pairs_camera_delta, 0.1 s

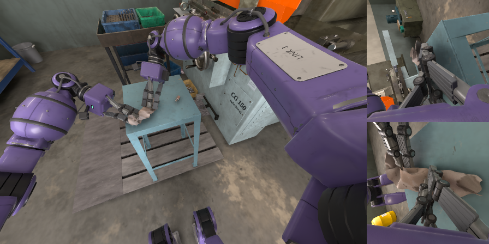R -148 -78 540, -20 95 22, 17 -19 97, 0. L -196 -22 487, 87 45 21, -44 53 73, 0. Camera 1200, 0 -58 -81

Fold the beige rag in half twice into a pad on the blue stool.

R: position x=+0 y=+0 z=+0 grip=+1 | L: position x=+0 y=-7 z=-4 rotation rx=-8.3 ry=-2.1 rz=-2.8
